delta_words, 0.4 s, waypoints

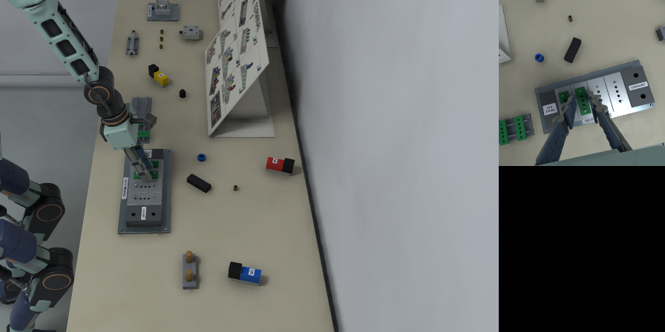R -195 1098 1048, 30 95 2, 7 0 -100, 29. Camera 1157, 5 71 70, 100 -7 0

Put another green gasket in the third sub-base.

R left 1 up 23 away 4 tipaway 0
